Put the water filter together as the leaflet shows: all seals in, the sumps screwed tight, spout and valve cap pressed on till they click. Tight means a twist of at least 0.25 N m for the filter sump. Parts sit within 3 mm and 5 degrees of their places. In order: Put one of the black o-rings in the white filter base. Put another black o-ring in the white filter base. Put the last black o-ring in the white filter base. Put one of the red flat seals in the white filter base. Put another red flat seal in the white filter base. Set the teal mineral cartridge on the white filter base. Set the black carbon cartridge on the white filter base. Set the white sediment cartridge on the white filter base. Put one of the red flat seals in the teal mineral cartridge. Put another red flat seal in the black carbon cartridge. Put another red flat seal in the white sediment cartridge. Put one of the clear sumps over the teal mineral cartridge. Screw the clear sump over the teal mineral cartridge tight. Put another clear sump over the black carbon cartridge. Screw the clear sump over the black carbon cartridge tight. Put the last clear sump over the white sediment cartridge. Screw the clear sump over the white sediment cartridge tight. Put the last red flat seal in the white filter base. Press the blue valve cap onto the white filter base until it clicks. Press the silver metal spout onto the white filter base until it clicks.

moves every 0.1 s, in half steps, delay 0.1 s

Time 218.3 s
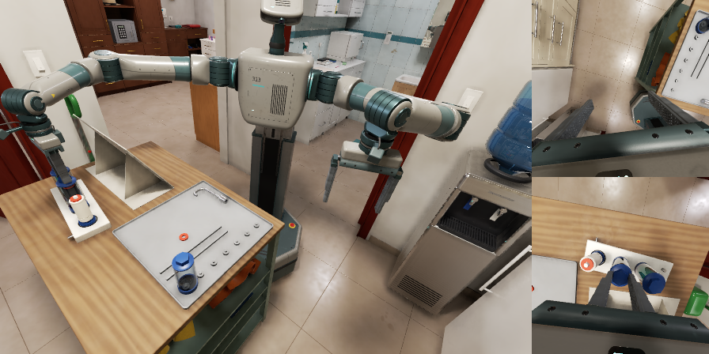C536 R338640413500600500422500562037e352565498 L568611372500600500402500522128e637564419

R501498503500590500500e503496493
R501498503500610500500
R501498503500620500500
R501498503500624500500
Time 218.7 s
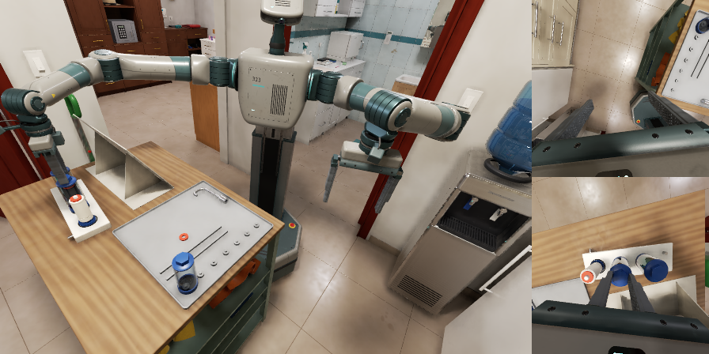C536 R338640413500600500456500590037e352565498 L569611372500600500402500522128e637564419

R501498503500626500500
R501498503500626500500e503496493
R501498503500626500500
R501498503500624500500
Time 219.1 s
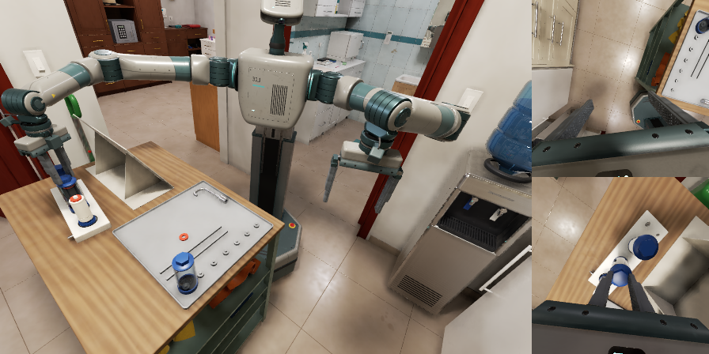C536 R338640413500600500537500593037e353564498 L568611372500600500402500522128e637564419

R501498503500624500500
R501498503500626500500e503496488
R501498503500626500500
R501498503500626500500
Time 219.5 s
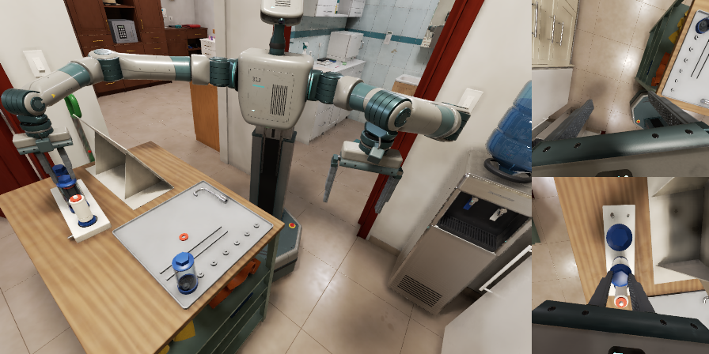C536 R338640413500600500585500552037e353564498 L568611372500600500402500522128e637564419

R501498503500626500500
R501498503500626500500
R501498503500626500500e503496493
R501496503500626500500
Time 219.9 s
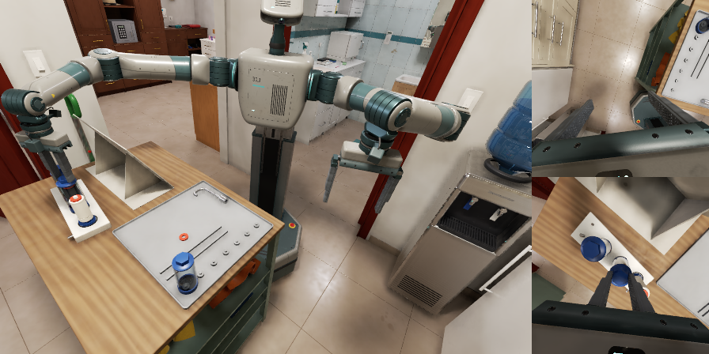C536 R338640413500600500598500480037e353564497 L568611372500600500402500522128e637564419

R501496503500626500500
R501498503500626500500
R501498503500626500500e503496493
R501498503500626500500
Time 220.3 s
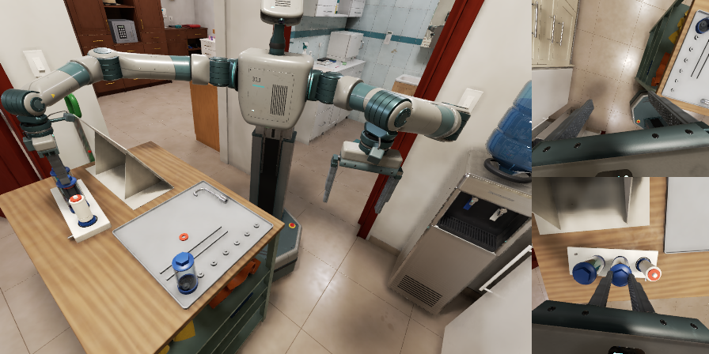C536 R338640413500600500558500419037e353563497 L568611372500600500402500522128e637564419

R501498503500624500500
R501498503500622500500
R501498503500616500500
R501498503500602500500e503494493
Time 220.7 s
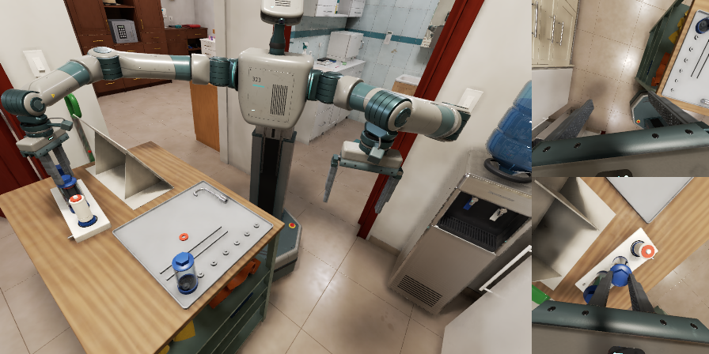C536 R338640413500600500479500402037e353563497 L569611372500600500402500522128e637564419

R501498503500584500500
R501498503500560500500
R500498504500540500500
R500498504500522500500
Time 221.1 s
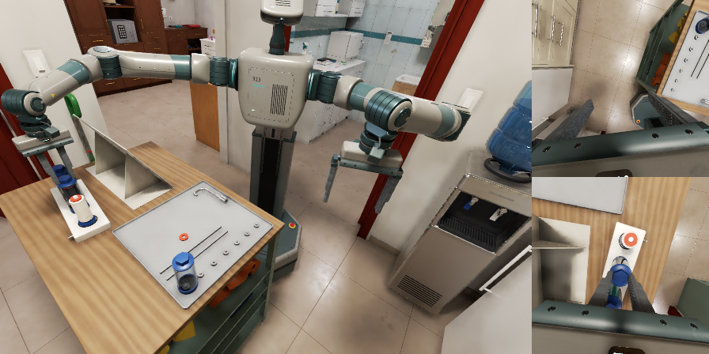C536 R338640413500600500439500421037e353562497 L568611372500600500402500522128e637564419

hold
hold
hold
R500498504500500500514
